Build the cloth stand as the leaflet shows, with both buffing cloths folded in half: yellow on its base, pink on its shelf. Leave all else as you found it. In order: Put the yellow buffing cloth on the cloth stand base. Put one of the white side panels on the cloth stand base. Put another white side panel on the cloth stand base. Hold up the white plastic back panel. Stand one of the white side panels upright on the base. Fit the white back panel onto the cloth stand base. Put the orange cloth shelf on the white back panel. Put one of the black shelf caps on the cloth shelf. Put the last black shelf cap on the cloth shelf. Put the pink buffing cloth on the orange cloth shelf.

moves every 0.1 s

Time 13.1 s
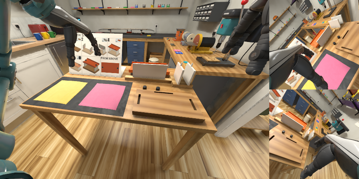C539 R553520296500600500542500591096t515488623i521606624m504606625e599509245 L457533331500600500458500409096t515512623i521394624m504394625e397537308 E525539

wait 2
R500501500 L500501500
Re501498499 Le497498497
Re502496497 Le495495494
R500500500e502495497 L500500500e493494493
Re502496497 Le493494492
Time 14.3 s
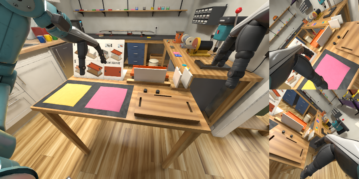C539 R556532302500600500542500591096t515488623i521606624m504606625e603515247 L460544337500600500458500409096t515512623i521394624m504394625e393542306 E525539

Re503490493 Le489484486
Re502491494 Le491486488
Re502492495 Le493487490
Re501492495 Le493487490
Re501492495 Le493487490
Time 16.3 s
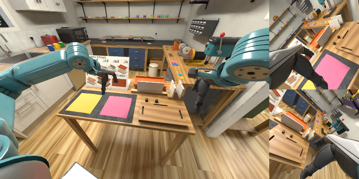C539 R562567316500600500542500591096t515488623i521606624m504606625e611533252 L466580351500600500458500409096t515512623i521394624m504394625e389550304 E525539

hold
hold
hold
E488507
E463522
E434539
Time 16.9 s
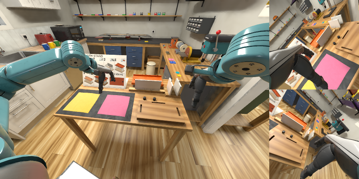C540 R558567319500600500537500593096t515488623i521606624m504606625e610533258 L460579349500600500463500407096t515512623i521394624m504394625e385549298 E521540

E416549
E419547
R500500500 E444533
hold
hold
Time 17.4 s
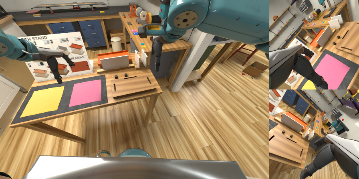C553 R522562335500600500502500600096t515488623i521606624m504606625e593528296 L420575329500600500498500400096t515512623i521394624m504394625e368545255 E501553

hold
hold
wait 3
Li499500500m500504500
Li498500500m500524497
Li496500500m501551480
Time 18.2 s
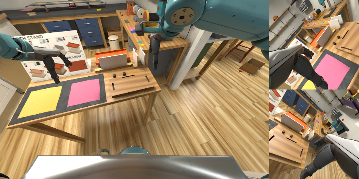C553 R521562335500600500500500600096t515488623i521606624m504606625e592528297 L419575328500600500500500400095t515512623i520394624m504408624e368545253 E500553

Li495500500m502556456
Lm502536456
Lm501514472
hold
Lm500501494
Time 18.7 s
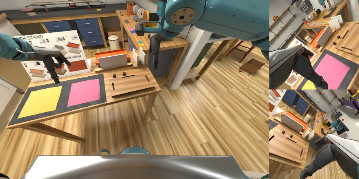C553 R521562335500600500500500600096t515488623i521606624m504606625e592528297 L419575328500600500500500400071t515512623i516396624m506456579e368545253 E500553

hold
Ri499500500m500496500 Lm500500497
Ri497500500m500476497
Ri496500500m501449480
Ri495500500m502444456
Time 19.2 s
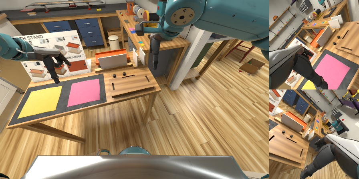C553 R521562335500600500500500600084t515488623i518605624m505568615e592528297 L419575328500600500500500400071t515512623i515396624m506457575e368545253 E500553

Rm502464456
Rm501486472
hold
Rm500499494
hold
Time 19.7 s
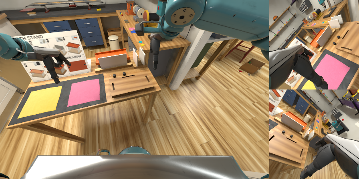C553 R521562335500600500500500600072t515488623i515605624m506543576e592528297 L419575328500600500500500400071t515512623i515396624m506457575e368545253 E500553

Rm500500497
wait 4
B500501501
B501507504
B501517509
B502529516
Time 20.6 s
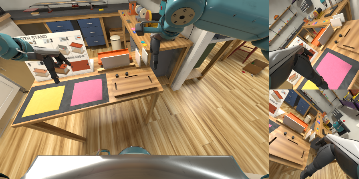C553 R521562335500600500500500600072t515488623i515605624m506543575e593528296 L419574328499600500500500400071t515512623i515396624m506457575e369545254 E500553

B503540522
B503549526
B503556530
B504560533
B504562534
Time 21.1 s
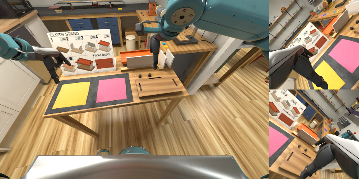C553 R521562335500600500500500600072t515488623i515605624m506543575e597528296 L419575328500600500500500400071t515512623i515396624m506457575e372545255 E500553

B503563534
B503561533
B503556531
B503550528
B503542523
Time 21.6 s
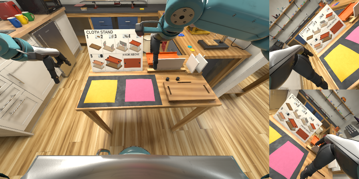C553 R521562335500600500500500600072t515488623i515605624m506543575e595528296 L419575328500600500500500400071t515512623i515396624m506457575e371545254 E500553

B502532518
B501521512
B501510505
hold
hold
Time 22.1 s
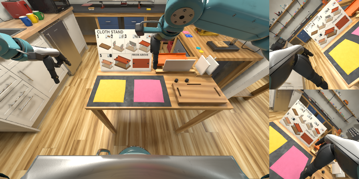C553 R521562335500600500500500600072t515488623i515605624m506543575e592528297 L419575328500600500500500400071t515512623i515396624m506457575e368545253 E500553

hold
hold
L499500500
hold
hold
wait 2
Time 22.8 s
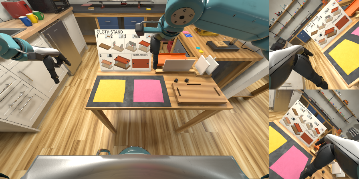C553 R521562335500600500500500600072t515488623i515605624m506543575e592528297 L419575328500600500500500400071t515512623i515396624m506457575e368545253 E500553

hold
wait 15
R493509502t500502501i500498501 L503506503500501500500t500498501i499500500
R486518504500499500500i500494502 L507514506i500504501
R479527507500498500500t500505501 L511522511500502500500t500495501
R474533510500498500500t500504501i500494502 L513526514500503500500t500495501i500504501
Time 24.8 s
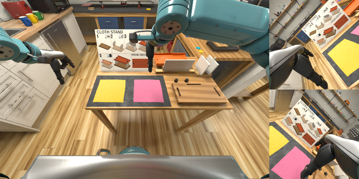C553 R516569337500600500499500600067t515490624i515601625m506543575e588532300 L422580330500600500498500400066t515510624i515400625m506457575e369547256 E500553

R470537510500498500500t500514504i500485503m500500497 L513529515500503500500t500484503i500515502m500500497
R469538509500498500500t500505501i500497500m501500500 L512531515500503500500t500496500i500505500m500500499
R468539508501497500500t500508500i500495499e472518508 L513531515501503500500t500497499m500500501
R467540508t500501501i500502500m500500501e471518506 L513530514501503500500t500499499i500499499m500500502
R467541508500498501500t500513501i500488502m500500497e471521504 L513530514t500492499i500502499m500500501
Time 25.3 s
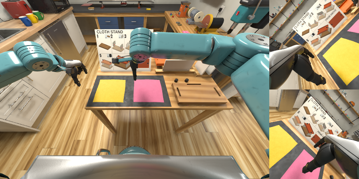C553 R499590342501600500495500600052t515501626i515592626m507543574e572542305 L429596338500600500492500400054t515501624i515407626m506457574e373554264 E500553

R468540508500498501500t500495498i500500499m499500500e471522502 L513530514500502500500t500493500i500506500
R469540507501497500500t500500498i500498498m500500501e470522501 L513530515500503500500t500490500i500509500
R470539507t500501498e469521499 L512530515500503500500m500500499
R473538507500498501500t500507499i500497498 L511531513501503500500t500499500i500501500m500500499
R478537506500498501500t500510500i500490500 L510532511t500497500i500503500m501500500
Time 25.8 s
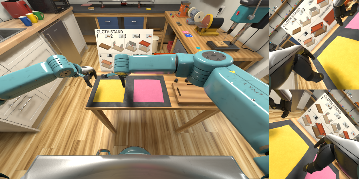C553 R483611346501600499491501600045t515506625i515589626m506543574e556553304 L435613346499600499487499401038t515490624i515416626m506457574e380563271 E500553

R485538504t500503500i500498500 L507532507501501500500t500497500i500504500m500500501
R492536502t500511500i500490500m500500498e489529492 L504531504500501499500i500504500
R497529501t499500500i500498500m499500500e496530491 L502527502t500496500i500504500
R499522500t500503500i500496500m499500500e499525491 L501521501i500504500m500500499
R500512500t500502499i500495499m500500501 L501511501t501487498i501514498m500500497
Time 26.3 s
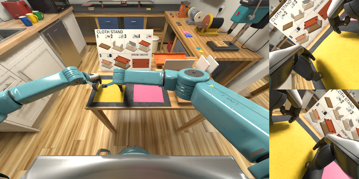C553 R478628347500600499490501599033t515513625i515579626m506543574e550567300 L438628349500600499486499401032t515486624i515421626m506457575e383569272 E500553

Rt501515498i501484497m501500498 L500504500t500501500i500501500m500500499
Rt500502500i499500500m501500500 Lt500501500m500500501
Ri500505501
hold
Ri500503500
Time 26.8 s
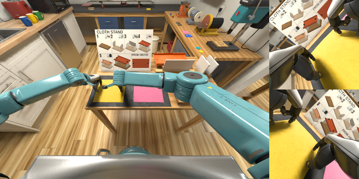C553 R478629347500600500490500599028t515517624i515578626m507543574e550568300 L438629349500600500486500401030t515484624i515422626m506457574e384570272 E500553

R501503501 L500503501
R501509502t500499500 L501508502
R501510501 L501510502500501500500
R500507500t500501500 L500508501t500499500i500501500
Rt501504500i501497500 Lt500496500i500503500
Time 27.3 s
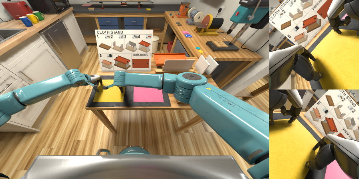C553 R478631348500600500490500599030t515516624i515578625m507543574e549569300 L438631350500600500485500401030t515486624i515424625m506457574e384571273 E500553

Rt501509499i501492499m500500498 L500507500t500491499i501508499m500500498
R500506500t501514498i501487498m500500497 L500506500t501486498i502512498m500500497
R500505500t501515498i501487498m500500497 Lt501484498i502513498m500500497
Rt502515498i501489499m500500497 L500505499t501485498i501512498m500500497
Rt502515498i501493499m500500497 Lt501485498i500508498m500500497
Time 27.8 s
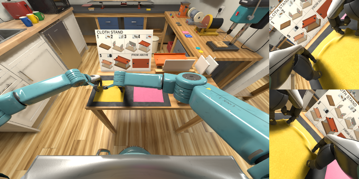C553 R478631348500600499490501599019t514520624i516565623m507543571e549569300 L438631350500600499485499401019t515480624i517436624m506457571e384571274 E500553

R501504503t502514498m500500497 L499504502t501486498i500506499m500500497
Rt502514498i500495499m500500497 Lm500500497
Rt502513498m500500497 Lt501488498i500504500m500500497
Rt501511498i500496500m500500497 Lt501489498m500500497
R501504502t501511498i500496500m500500497 Lt501491498i500504499m500500497
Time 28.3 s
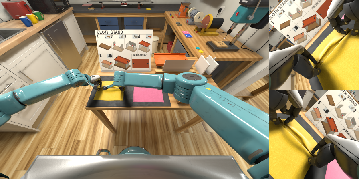C553 R478631348500600499490501599007t515530623i516559623m507543566e549569300 L438631349500600499485499401007t515471623i516442623m506457567e384571273 E500553

Rt501510498m500501498 L500504501t501492499i501504499
Ri500497499m500501498 L500504501m500499498
R501504502t501505499i500500501 L500504501t501497500i500500501
R501504502t501501500i500502501 L500505501t500499500i499498501
R501505502t500500501i499504502m500500501 Lt500500501i499497502m500499500
Rm500500503 Lm500500501
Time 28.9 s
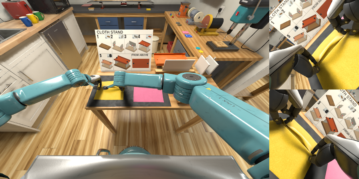C553 R478631348500600500490500599002t515534623i516557624m507544563e549570300 L438631350500600500485500401001t515466623i517444623m506456563e384571273 E500553

Rt500499501i499503501m500500504 Lm500500502
R501505501t500504499i500498499 Lt501495499i500503499
Rt501509498i501493498m500500501 Lt501491498i501507498
Rt501510497i501492497m500500498 L499505500t501490498i501507498m500499499
hold
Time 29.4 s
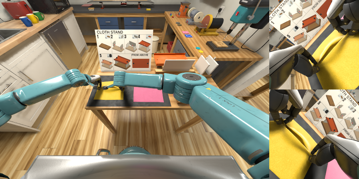C553 R478631348500600500490500599000t515536623i517553622m507544566e549570300 L438631350500600500485500401000t515465623i517448622m506456565e384571273 E500553

Rt501509497i500496499m500501497 Lt501491498i500504499m500499498
Ri500498500 Lt501490497
Rt501508498 L499504502i501505499
Rt501509498i500497499
Lt501489497i501505498
Ri500496499 L499505502i501505498
Rt502510497i501496499
hold
Ri501495498 Li500506498
hold
Li501506498
Lt501488497
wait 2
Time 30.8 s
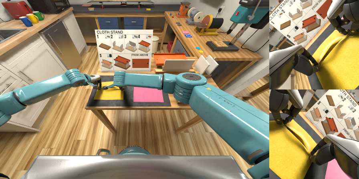C553 R478631348500600500490500599000t515537623i517552623m507545563e549570300 L438631350500600500485500401000t515464624i517449623m506455563e384571273 E500553

Lt502487496i501507497
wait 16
R501499502 L499499501
R501492502 L499492501
R500486501t501510497 L499485502
R500484499 L500482500
R500488500 L500486499
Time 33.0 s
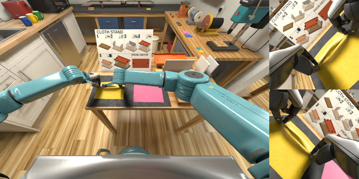C553 R478626348500600500490500599000t515538623i517552623m507545563e550567301 L438625349500600500485500401000t515463624i517448624m506455563e383569273 E500553

R500493501 L500492500
R500497500 L500496501
hold
R500500500
hold
hold
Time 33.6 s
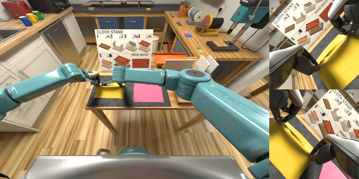C553 R478624348500600500490500599000t515538623i517552623m507545563e551566301 L438623349500600500485500401000t515463624i517448624m506455563e383568273 E500553

hold
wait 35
R500489500 L501490500
R500477500 L501479499
R502468498 L502470498
R506466494e510482506 L505468495
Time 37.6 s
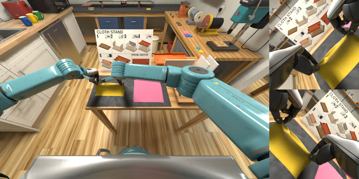C553 R479616347500600500490500599000t515539623i517552623m507545563e552563302 L438615349500600500485500401000t515463624i517448624m506455563e382565273 E500553

R518473484e524485506 L516475484500499501500
R530483473 L529483473
R537491466 L537491465
R539494464500499500500 L539495463e511505511
R539497463 L540499462499499500500e515508514
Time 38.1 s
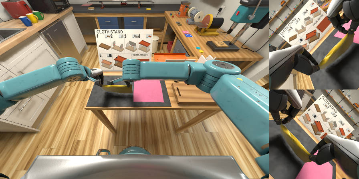C553 R492607335500600500490499599000t515539623i517552623m507545563e570559303 L451607336499600500486500401000t515463624i517448624m506455563e384565276 E500553

R539499463 L540499462e521511517
R540500463499500499500 L540500462499499500500e526513519
R540500462 L539500463
R536500465 L536499466
R531500471 L531498471500499500500
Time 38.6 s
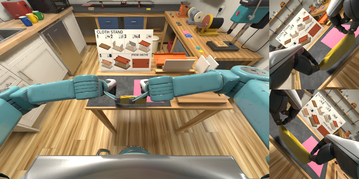C553 R514606314500600501489499599000t515539623i517552623m507545563e590561297 L474606315500600500488500401000t515463624i517448624m506455563e399572286 E500553

R522500479e520497491 L522498480
R514500487 L514499488
R506500495 L506500494
hold
hold
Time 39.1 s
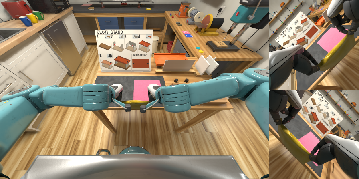C553 R521606307500600500489500599000t515539623i517552623m507545563e597560294 L481606308500600500489500401000t515463624i517448624m506455563e407575290 E500553

R499500500500499500500
hold
hold
hold
hold
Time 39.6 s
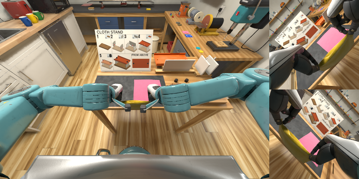C553 R521606307500600500488500599000t515539623i517552623m507545563e597560294 L481606308500600500488500401000t515463624i517448624m506455563e407575290 E500553

B500497500
B500489500
B500480500
B499470500
R502500500 B499462500
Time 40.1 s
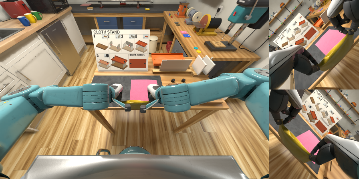C553 R521606307500600500488500599000t515539623i517552623m507545563e597560294 L481606308500600500488500401000t515463624i517448624m506455563e407575290 E500553

B500454500
B500448500
B499443500
B499439500
B499435500
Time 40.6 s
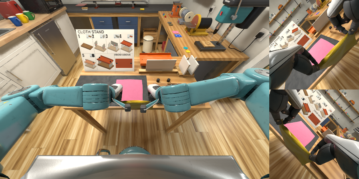C553 R521605307500600500488500599000t515539623i517552623m507545563e597560294 L481606308500600500488500401000t515463624i517448624m506455563e407575290 E500553

B499433500
B499433500
B499435500
B499437500
B499441500
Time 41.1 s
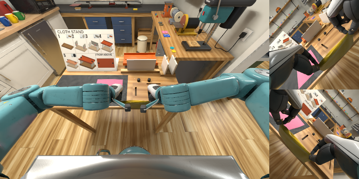C553 R521606307500600500488500599000t515539623i517552623m507545563e597560294 L481606308500600500488500401000t515463624i517448624m506455563e407575290 E500553

B499446500
B500452500
B500458500
R499500500 B499466500
B499475500
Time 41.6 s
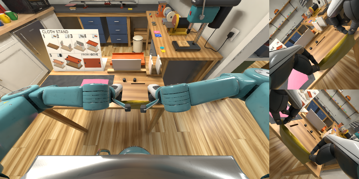C553 R521606307500600500488500599000t515539623i517552623m507545563e596560294 L481606308499600500489500401000t515463624i517448624m506455563e406575290 E500553

B500485500
B500494500
hold
hold
hold
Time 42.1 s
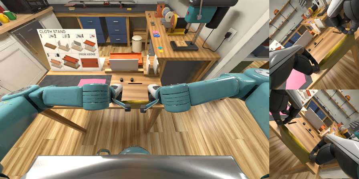C553 R521605307500600500488500599000t515539623i517552623m507545563e597560294 L481606308500600500488500401000t515463624i517448624m506455563e407575290 E500553

hold
hold
hold
hold
hold
hold
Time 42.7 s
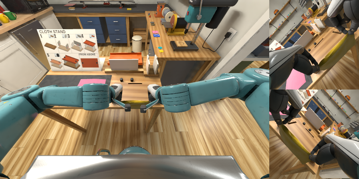C553 R521605307500600500488500599000t515539623i517552623m507545563e597560294 L481606308500600500488500401000t515463624i517448624m506455563e407575290 E500553

hold
hold
hold
hold
hold
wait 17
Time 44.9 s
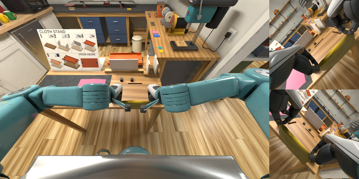C553 R521605307500600500488500599000t515539623i517552623m507545563e597560294 L481606308500600500488500401000t515463624i517448624m506455563e407575290 E500553

hold
hold
hold
hold
hold
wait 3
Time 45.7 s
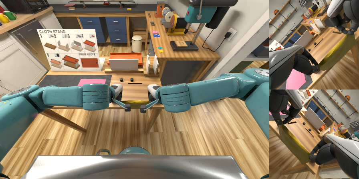C553 R521605307500600500488500599000t515539623i517552623m507545563e597560294 L481606308500600500488500401000t515463624i517448624m506455563e407575290 E500553

hold
R500508508 L500507507
R500515517 L500515515
R500517522 L500518521
R500516523 L501516524
